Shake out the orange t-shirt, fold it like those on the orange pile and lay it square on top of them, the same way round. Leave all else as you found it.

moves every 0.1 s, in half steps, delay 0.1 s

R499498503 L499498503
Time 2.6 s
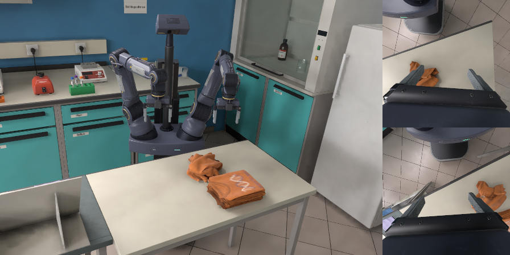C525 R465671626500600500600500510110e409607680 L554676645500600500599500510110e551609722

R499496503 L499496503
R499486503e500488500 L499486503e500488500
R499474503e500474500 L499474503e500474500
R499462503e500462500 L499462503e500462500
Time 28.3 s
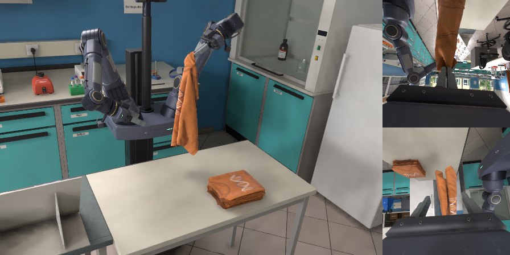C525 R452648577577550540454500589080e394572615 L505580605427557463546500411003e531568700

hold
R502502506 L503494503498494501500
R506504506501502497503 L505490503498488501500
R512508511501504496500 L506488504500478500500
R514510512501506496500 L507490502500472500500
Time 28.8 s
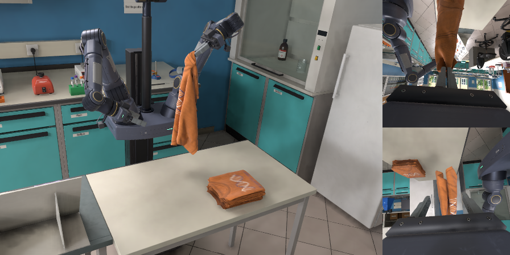C525 R453649578577549540454500589080e394572615 L506579605429557459549500413003e530568702

R517510513501506496500 L508490504500470500500
R517512513501506496503 L509490503500470500500
R519514513503506495495 L509488503499468498500
R517514513503506495494 L508488504499468498500
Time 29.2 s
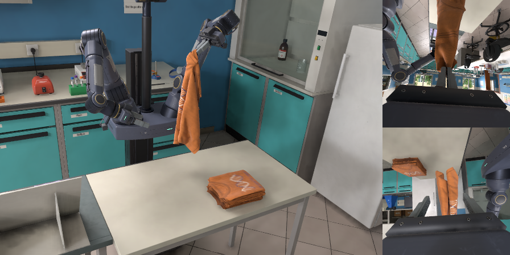C525 R456651580580546537458501591083e394572615 L507577605438557446566500425003e526566709

R517512513501506496500 L506488504500470500500
R516512512501506496500 L506488504500470500500
R518510511501506496500 L508488504498470501500
R516512512501506496500 L508488504498468501500
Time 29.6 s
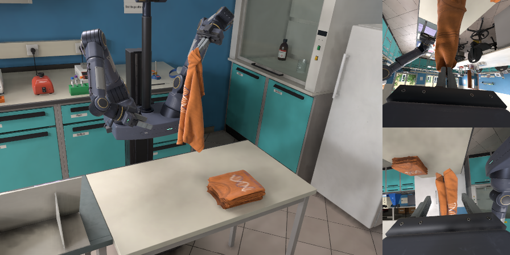C525 R460654582584543534462501592077e395573614 L509575605452558434581500441003e522566717

R516512512501506496500 L508490504500468500500
R516512510503506495500 L509490503500470500500
R516510510503506495503 L509490503500470500500
R516510510501506496497 L510490505500470500500
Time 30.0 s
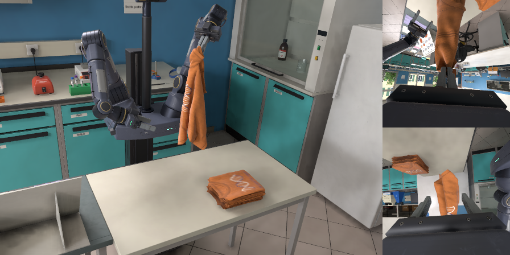C525 R464657584587539531466501594077e395574612 L511573605470557424593500463003e518566723

R516512512501506496500 L508488506499468498500
R516514512501506497500 L508490506499470498500
R516512510503506497500 L509490508500470500500
R516510512503506495500 L509488508500470500500
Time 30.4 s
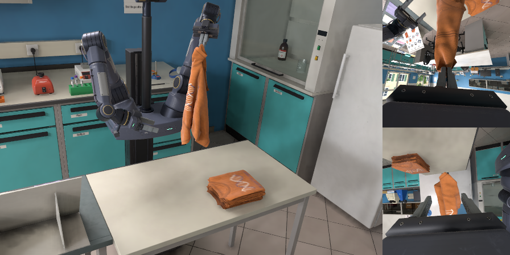C525 R467660585589537528470501595074e396574611 L513571606485557419598500482003e517567725

R514510512501506496500 L509488508500468500500
R514512512501506496500 L509490508500468500500
R514512512501506496500 L509490508500470500500
R516512512501506496503 L511490507500470500500
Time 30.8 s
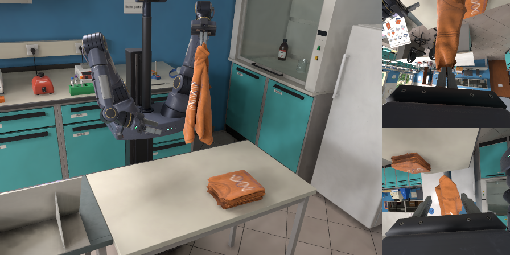C525 R471662587591534524474501597074e397576609 L515569607504558418600500504003e516566726

R517512513501506496500 L509490508500470500500
R516510512503506495497e515508487 L507492510500470500500
R516512512503506495500 L509492510500468500500
R516512512501506496496 L509490510499468498500
